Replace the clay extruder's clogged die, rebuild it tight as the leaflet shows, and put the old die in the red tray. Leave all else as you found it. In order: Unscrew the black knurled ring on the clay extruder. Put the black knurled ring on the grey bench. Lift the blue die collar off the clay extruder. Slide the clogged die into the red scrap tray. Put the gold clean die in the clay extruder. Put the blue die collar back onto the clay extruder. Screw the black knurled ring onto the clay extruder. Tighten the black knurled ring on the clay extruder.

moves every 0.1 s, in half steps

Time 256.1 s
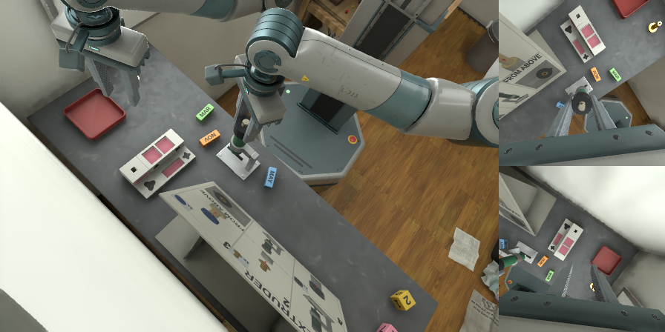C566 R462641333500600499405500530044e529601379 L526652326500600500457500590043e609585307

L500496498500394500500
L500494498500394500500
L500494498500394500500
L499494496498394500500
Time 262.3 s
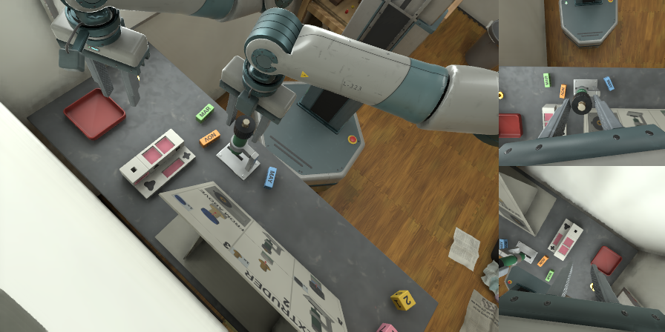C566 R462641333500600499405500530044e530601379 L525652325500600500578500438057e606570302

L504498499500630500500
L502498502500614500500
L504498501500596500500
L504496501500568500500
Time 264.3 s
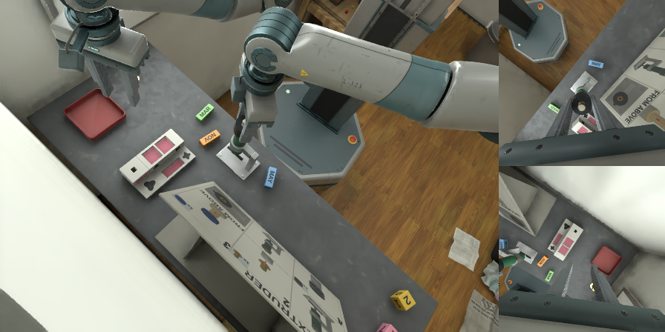C566 R462641333500600499405500530044e529601379 L525652326501600500512499401043e606567301

L504498501500454500500
L502498502500434500500
L502498502500418500500
L504498501500402500500
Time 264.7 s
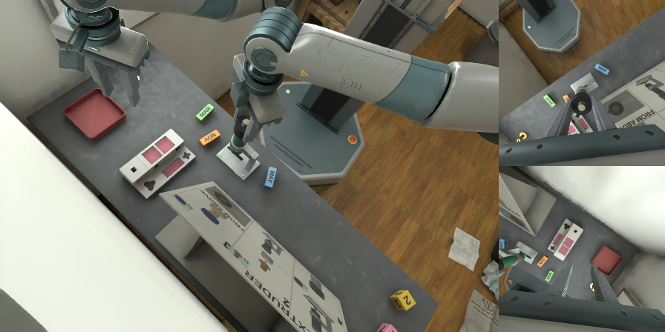C566 R462641333500600499405500530044e530601379 L525652326501600500544499410043e606568302

L504498501500394500500e503512504
L504498501500388500500
L502498502500386500500
L502498502500384500500
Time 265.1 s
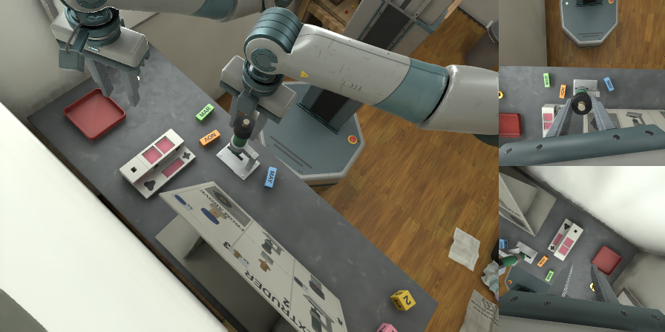C566 R462641333500600499405500530044e530601379 L526652325501600500589500454043e606570302

L502498502500384500500
L502496502500384500500
L502496502500384500500e501514506
L502496502500384500500
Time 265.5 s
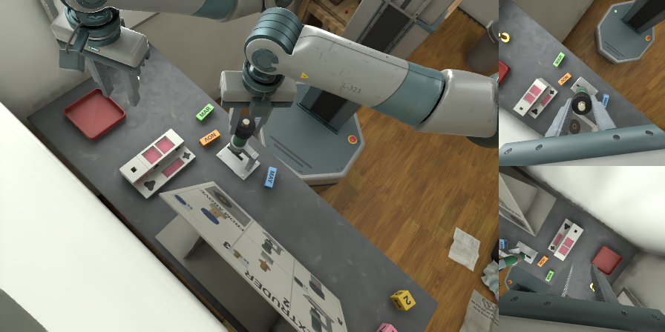C566 R462641333500600499405500530044e530601379 L526651326500600500598499519043e607574303

L502496502500384500500
L502496502500384500500
L502496502500384500500
L502494502500384500500
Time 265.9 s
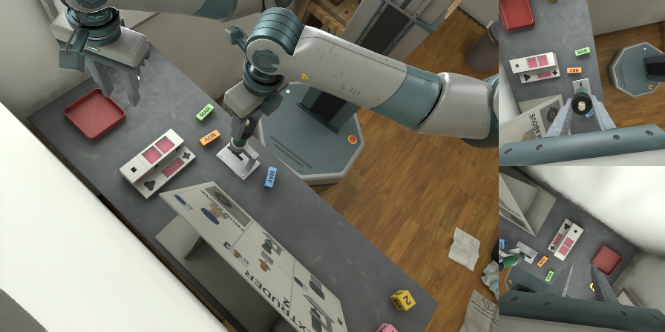C566 R462641333500600499405500530044e530601379 L526651326500600501565499576043e608577304

L502494502500384500500
L502494502498384500500
L502494502500384500500e500518510
L502494500500384500500
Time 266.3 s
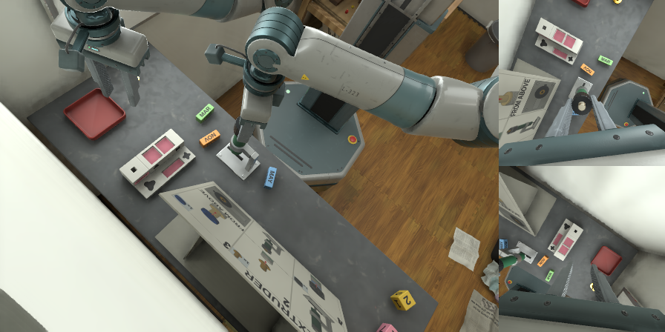C566 R462641333500600499405500530044e530601379 L526651326500600500503500600043e609581305

L502494500500384500500
L502494500500384500500
L502494502500384500500
L502494502500384500500
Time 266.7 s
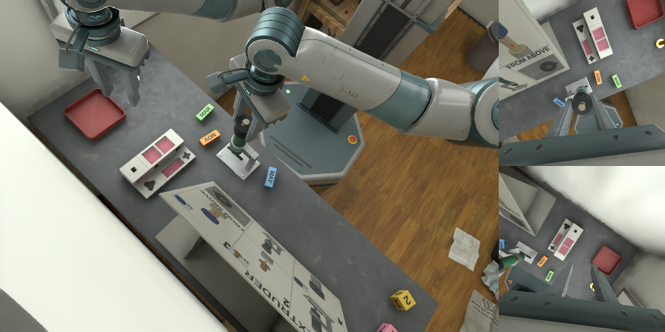C566 R462641333500600499405500530044e529601379 L526651326500600500440500580043e609585307

L502494502500384500500e499522518
L502492500500384500500
L502492500500384500500
L502492500500384500500
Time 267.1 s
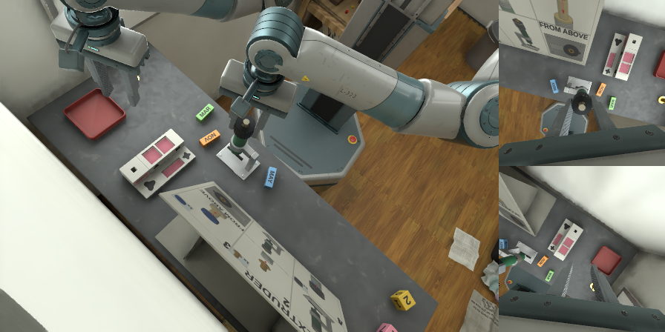C566 R462641333500600499405500530044e530601379 L526651326500600500403500525043e610590310

L502492500500386500500
L502492500500386500500e493522523
L502492500500386500500
L502490500500390500500
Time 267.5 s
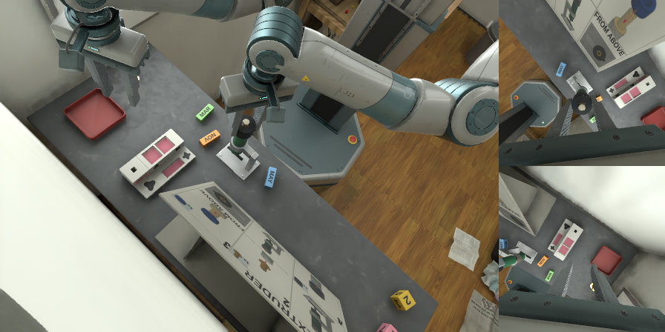C566 R462641333500600499405500530044e530601379 L525651326500600500409500460043e610595315

L502490500500398500500
L504490501500414500500
L504490501500430500500
L504490501500450500500
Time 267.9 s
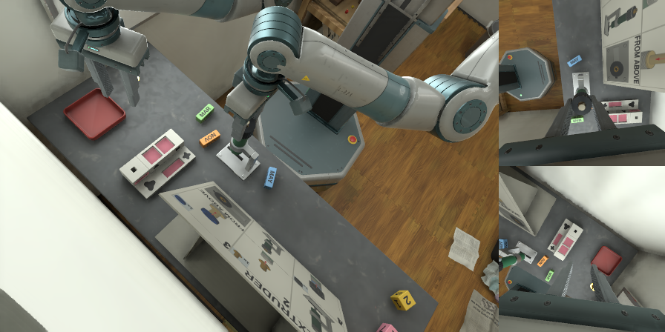C566 R462641333500600499405500530044e530601379 L525651326500600500442500419043e609600319

L504490501500466500500e493498505
L504492501500482500500
hold
hold
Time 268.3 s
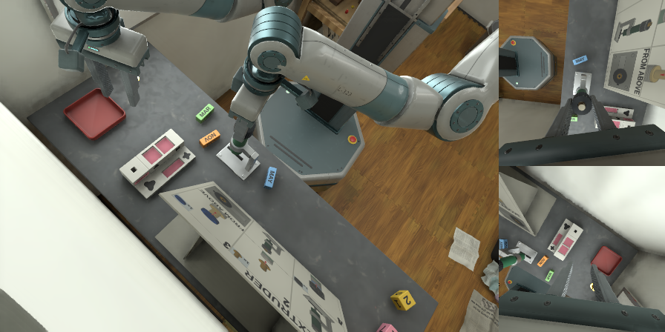C566 R462641333500600499405500530044e530601379 L525651326500600500455500411043e609600320

hold
L504494501
L504498499500500500514
L504498499500500500512
hold
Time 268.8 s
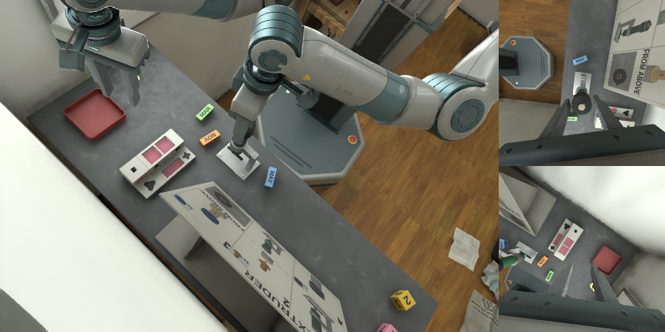C566 R462641333500600499405500530044e530601379 L525651326500600500455500411056e609600320

hold
L502500502500502500500
L502498502500508500500
L502498502500520500500
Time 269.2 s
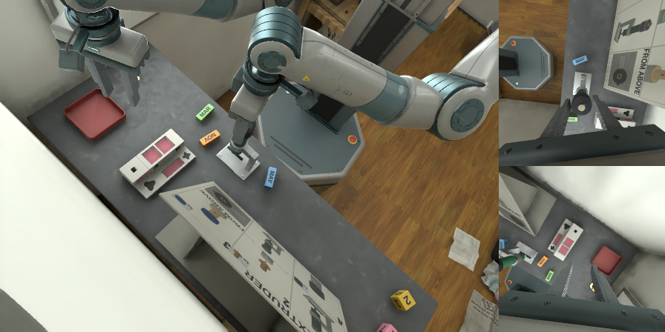C566 R462642333500600499405500530044e529601379 L525651326500600500454500411055e609600320

L504496501500540500500
L504498499500562500500
L504498499500590500500
L504498499500610500500e499466468
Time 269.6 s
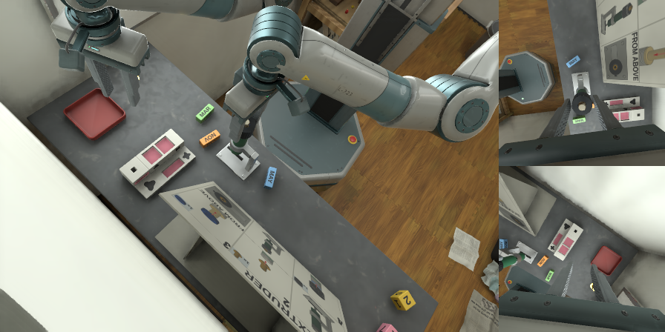C566 R462641333500600499405500530044e529601379 L525651326500600499429500430055e609598318

L504498499500626500500
L504498501500632500500
L502496502502636500500
L502496502502636500500
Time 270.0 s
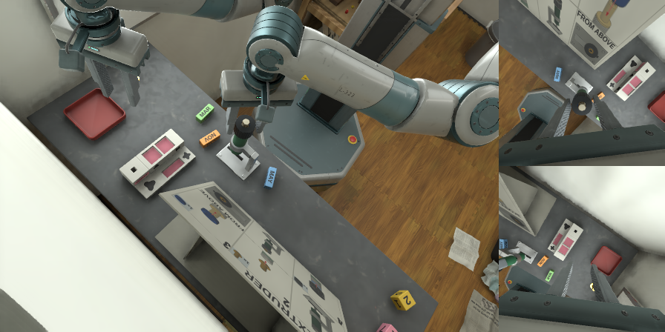C566 R462641333500600499405500530044e529601379 L526651326500600499401500487055e609592312

L502498500500636500500e494458475
L502498500500636500500
L504498499500638500500
L504496501502638500500
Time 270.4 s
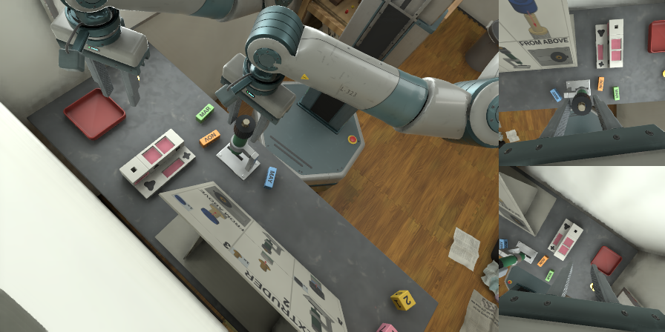C566 R462641333500600499405500530044e529601379 L526651326500600499421500562055e609586308

L504496501500638500500
L502498502500636500500
L502498502500636500500e492466487
L502498502500636500500
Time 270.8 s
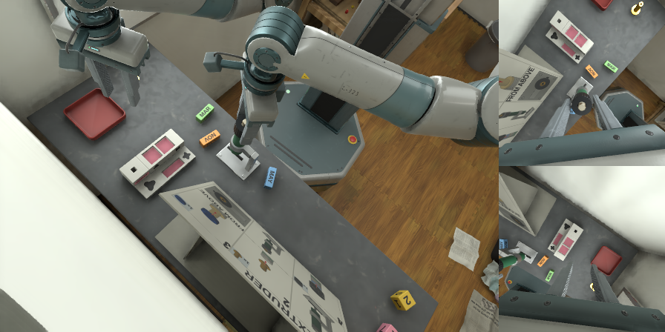C566 R462641333500600499405500530044e530601379 L526651326500600500499500600055e608581305

L504498499500636500500
L504498501500638500500
L504496501500638500500
L502496502500638500500
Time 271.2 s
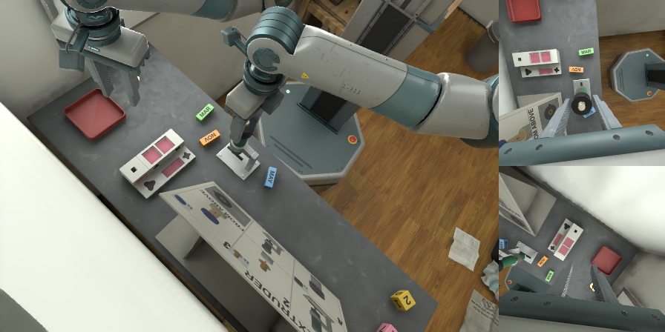C566 R462641333500600499405500530044e530601379 L526651326500600500571500570055e608576303

L502496502500636500500e491472495
L502496500500636500500
L502498502500636500500
L502498500500638500500
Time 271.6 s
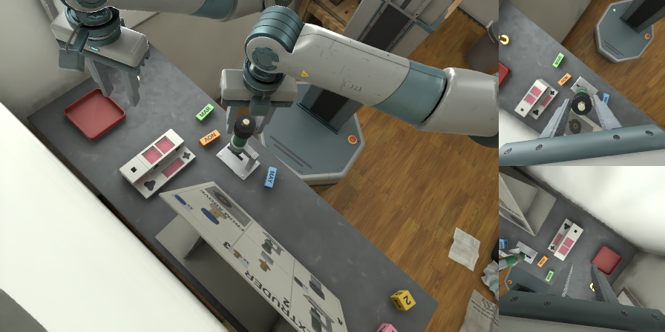C566 R462641333500600499405500530044e530601379 L526651326500600500600500499055e607572302

L502498502500638500500
L504496501500636500500e493478497
L504496501500634500500
L502496500500630500500
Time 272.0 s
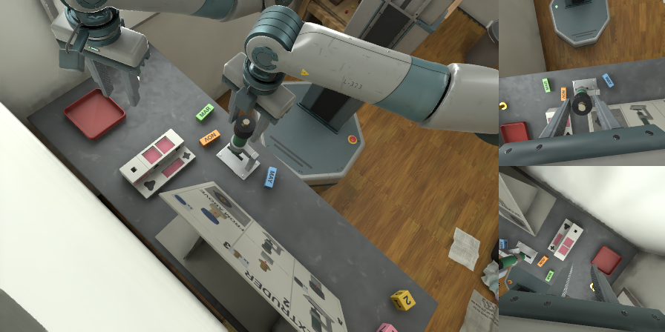C566 R462641333500600499405500530044e530601379 L526651326501600500569499428055e606568301

L502498500500614500500
L502498502502596500500
L502498500500568500500
L502498500500546500500
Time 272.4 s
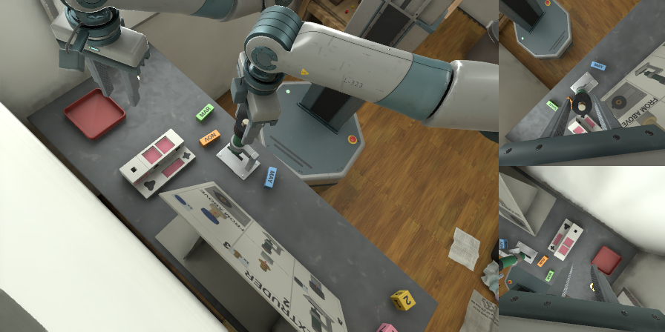C566 R462641333500600499405500530044e530601379 L525651326501600500517500401055e605566301

L502498502500524500500
hold
L504498501
L504498499500500500475
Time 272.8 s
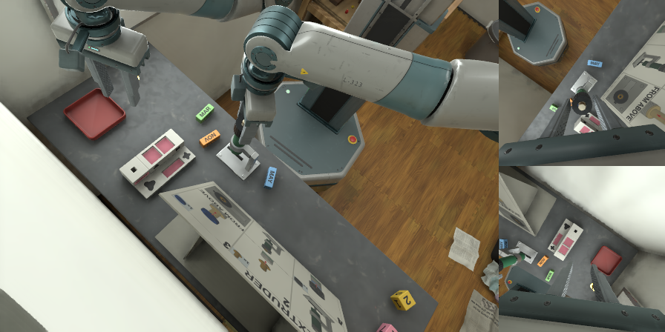C566 R462641333500600499405500530044e530601379 L525651326501600500506499400055e605566301

hold
hold
hold
hold
L502496502500492502500
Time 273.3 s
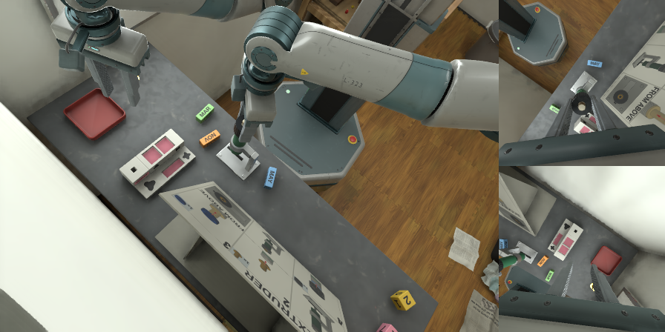C566 R462641333500600499405500530044e530601379 L525651326501600500506500400043e605566301

L502496502500480502500
L502496502500456502500e500500500
L502496502500434500500
L502496502500414500500
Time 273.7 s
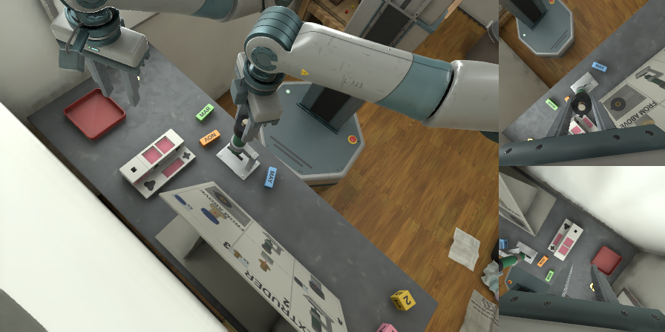C566 R462641333500600499405500530044e530601379 L525651326501600500532499405043e605566301

L502496500500400500500
L502496502500392502500
L502496502500388502500
L502494502500388500500e503510504
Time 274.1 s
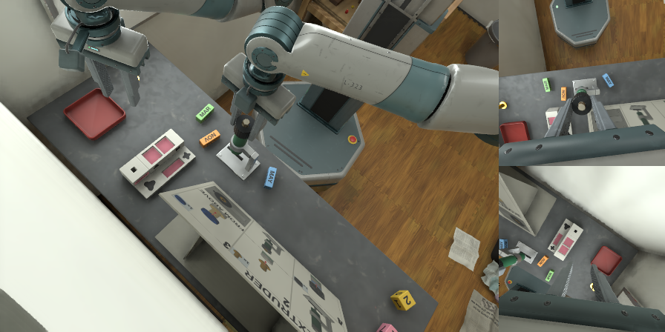C566 R462641333500600499405500530044e530601379 L526651326501600500581500442043e606569302

L502494502500388500500
L502494502500388500500
L502494502500388500500
L502494502500388500500
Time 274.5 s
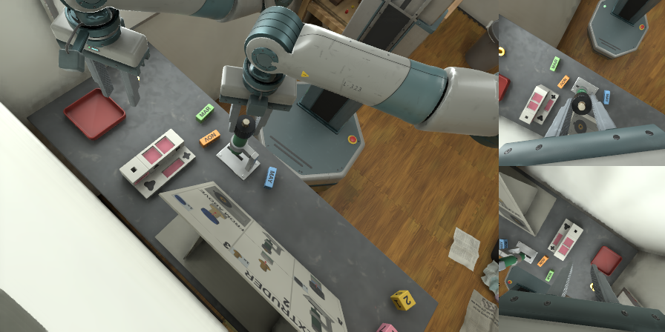C566 R462641333500600499405500530044e530601379 L526651326501600500600499495043e607571302

L502492502500388500500
L502492502500386500500
L502492502500388500500e501514506
L504492501500396500500
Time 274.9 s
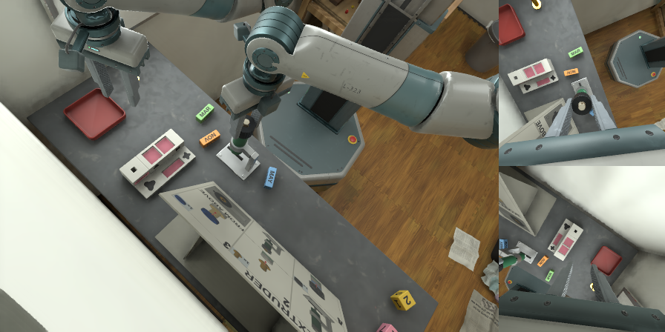C566 R462641333500600499405500530044e530601379 L526651326500600501578500563043e608575303

L504490501500408500500
L504490501500430500500
L504490501500452500500
L502490502500474500500
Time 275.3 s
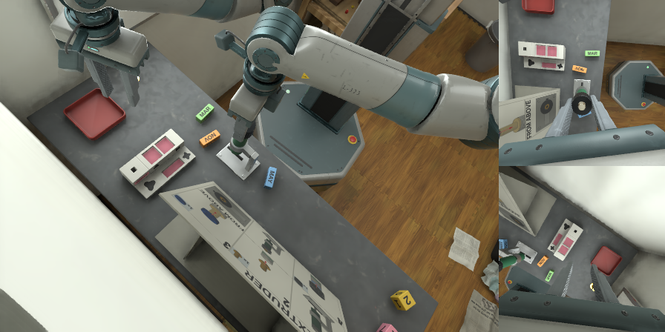C566 R462641333500600499405500530044e530601379 L526651326500600501547499588043e608577303

hold
hold
hold
L502490502498492500500
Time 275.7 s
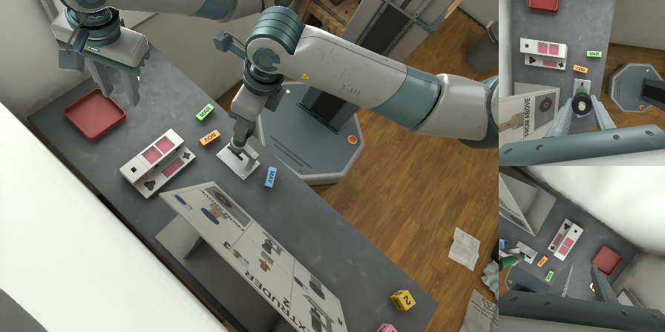C566 R462641333500600499405500530044e530601379 L526651326500600501545499589043e608577304

L502490502498480500500
L502490502500456500500
L502490502500434500500
L502490502500410500500
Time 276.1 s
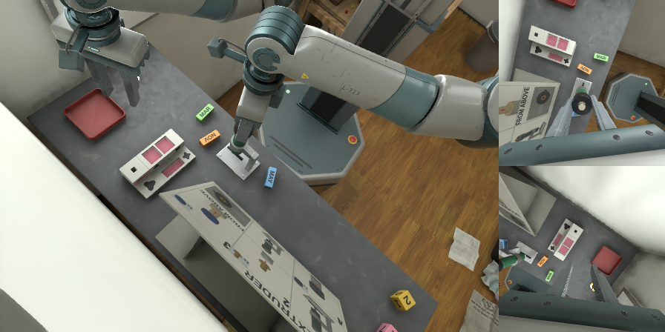C566 R462641333500600499405500530044e530601379 L526651326500600500520500598043e608579304

L502490502500394500500e500516510
L502492502500384500500e500518512
L502492500500380500500e500518512
L502490500500378500500
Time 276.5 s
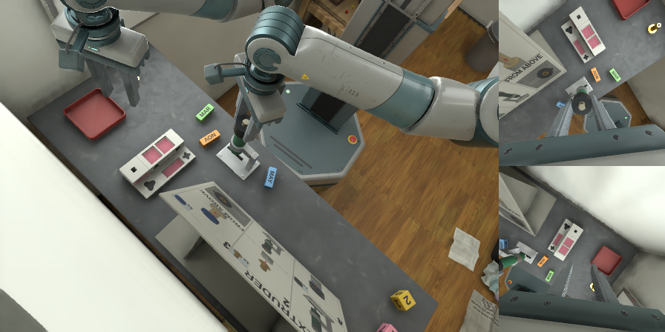C566 R462641333500600499405500530044e530601379 L526651326500600500455500589043e609582306

L502490500500378500500
L502490500500378500500
L502490500498378500500
L502490500498376500500e499524518
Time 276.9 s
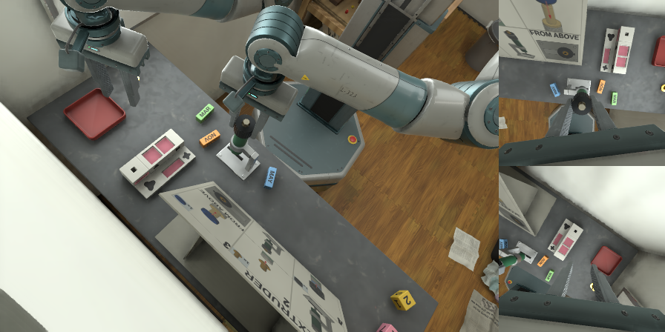C566 R462641333500600499405500530044e530601379 L526651326500600500408500538043e609588309

L502490502498376500500e497524521
L502490502500376500500e497522521
L502490502500378500500
L504490501500378500500
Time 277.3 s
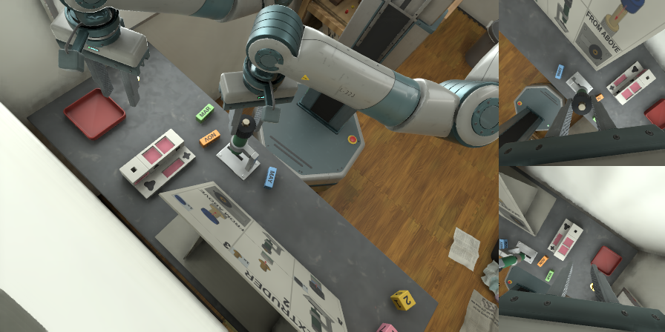C566 R462641333500600499405500530044e530601379 L525651326500600500405500468043e609592312

L504490501500380500500
L504490501500390500500
L504490501500406500500
L504492501500430500500
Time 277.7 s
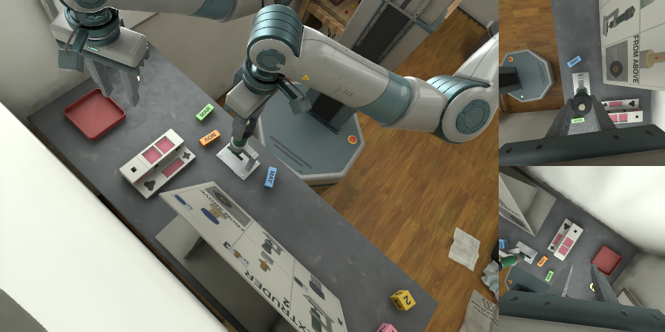C566 R462642333500600499405500530044e530601379 L525651326501600500437500422042e609598317

L504492501500452500500e495504509
L504492501500474500500
hold
hold
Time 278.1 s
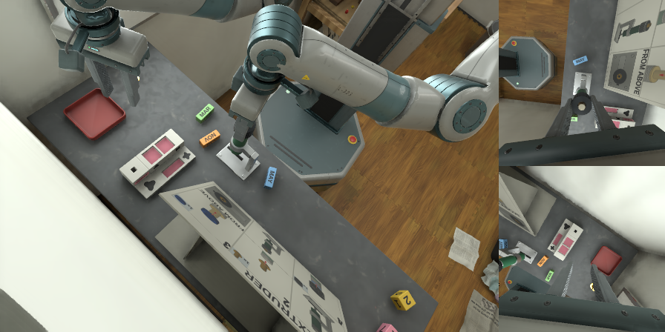C566 R462642333500600499405500530044e530601379 L525651326501600500455500411042e609599319

hold
L504496501
L502498502500500500514
L502498502500500500513
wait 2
